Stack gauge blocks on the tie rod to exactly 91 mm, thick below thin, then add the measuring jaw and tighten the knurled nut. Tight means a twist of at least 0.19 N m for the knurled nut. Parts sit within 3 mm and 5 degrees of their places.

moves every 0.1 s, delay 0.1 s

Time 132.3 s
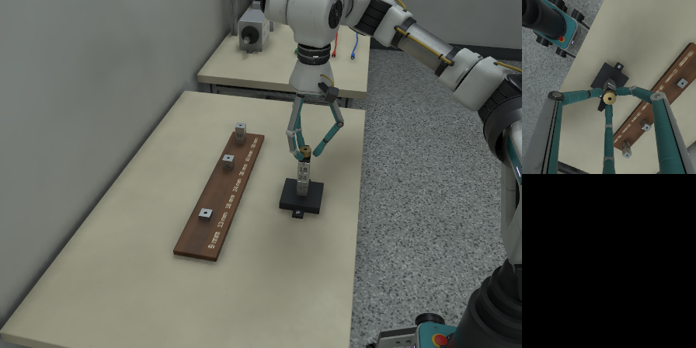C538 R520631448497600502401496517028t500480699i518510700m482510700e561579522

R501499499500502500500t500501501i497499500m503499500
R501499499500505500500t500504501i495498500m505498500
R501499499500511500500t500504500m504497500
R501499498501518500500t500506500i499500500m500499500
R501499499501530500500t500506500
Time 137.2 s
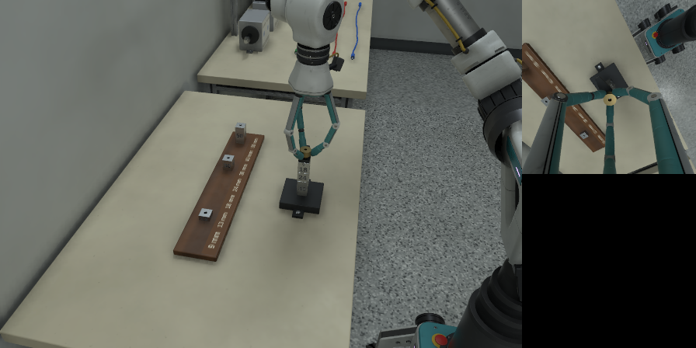C538 R519631446499600495526496404017t500487698i514505699m486510699e577550515

Ri501501500m499501500
Rt500499500i500502500m498501500
Rt500498500i500502500m498500500
R501499499t500494500i504505500m495502500
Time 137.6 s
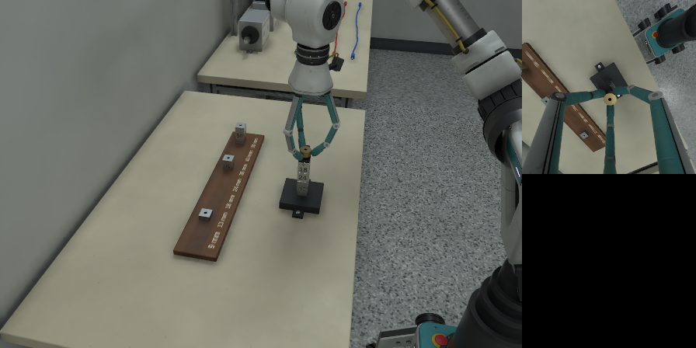C538 R519631446499600495526496404023t500485698i517506699m484512700e577550515

Rt500488501i509509500m491503500
Ri508507500
Rt500494501i504503500m496501500
hold
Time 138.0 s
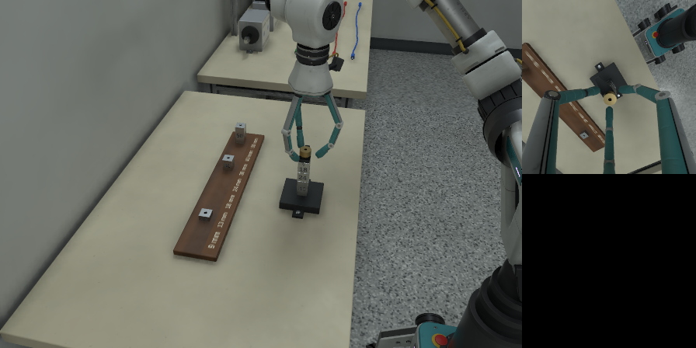C538 R519631446499600495526496404044t500473699i525514699m476515700e577550515

Rt500499500
R501497499
R501489499
R501477499
R503461498
R505449497
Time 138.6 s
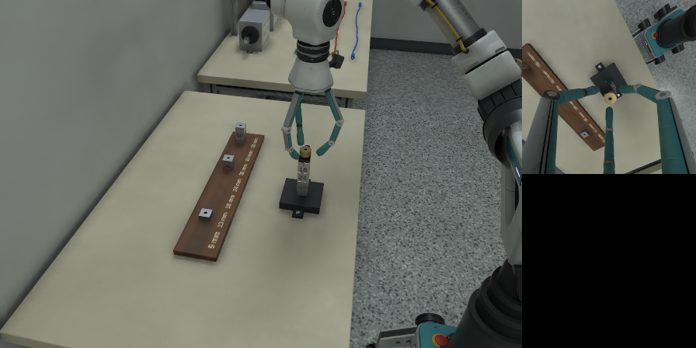C538 R519629446499600495526496404045t500472700i526514699m475515700e578550515

R509443496
R512443496
R513452496
R512463496
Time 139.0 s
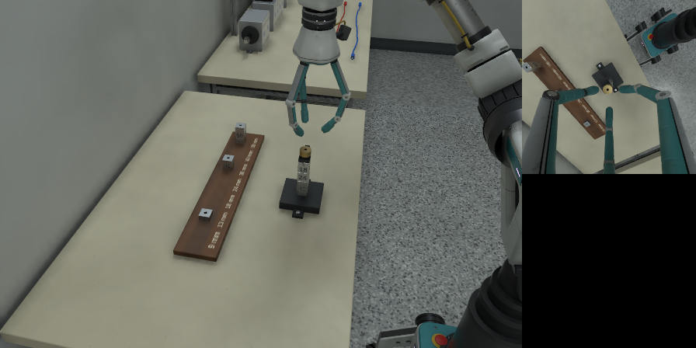C538 R521613445499600495526496404045t500472700i526514699m475515700e581545513

R508477497e507492495
Re504496497
hold
R501497498
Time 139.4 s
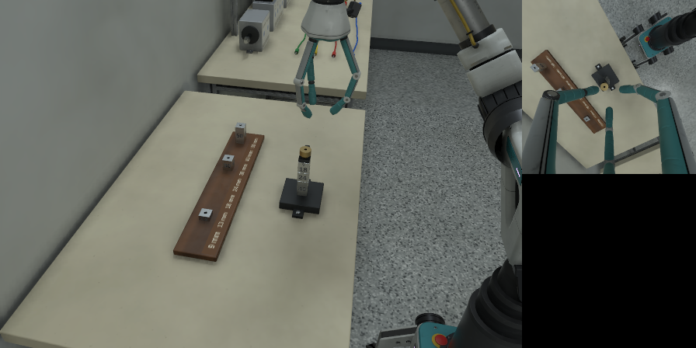C538 R523605445499600495526496404045t500472700i526514699m475515700e584542512

hold
hold
hold
hold
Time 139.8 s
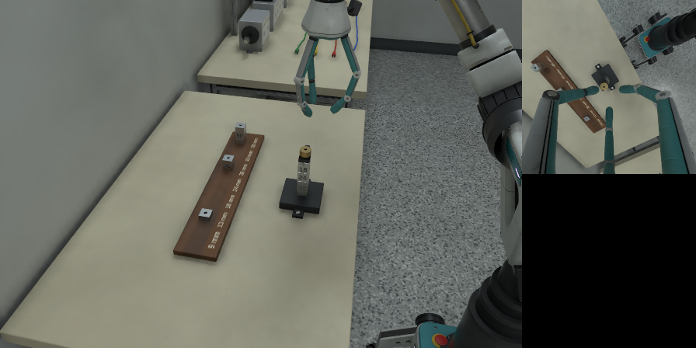C538 R523604445499600495526496404045t500472700i526514699m475515700e584542511

hold
hold
hold
hold
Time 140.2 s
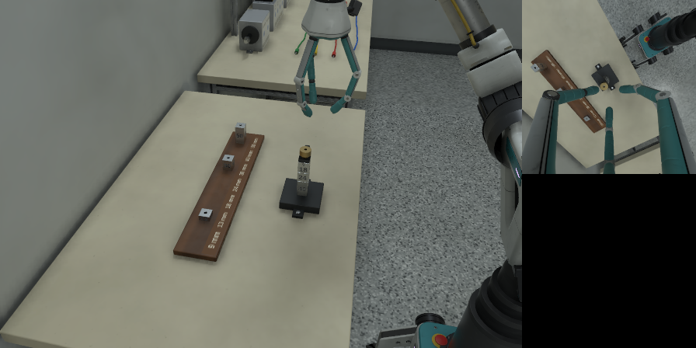C538 R523604445499600495526496404045t500472700i526514699m475515700e584542511

hold
hold
hold
hold
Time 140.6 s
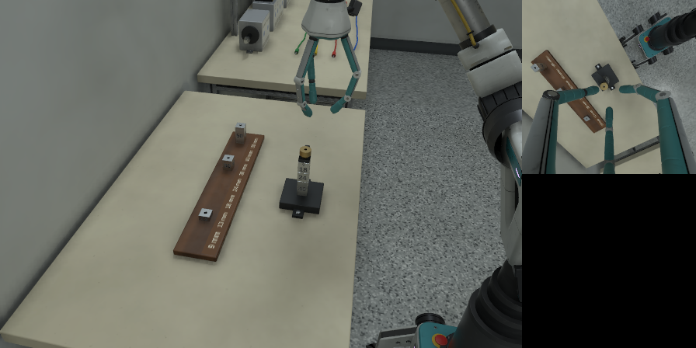C538 R523604445499600495526496404045t500472700i526514699m475515700e584542511

done
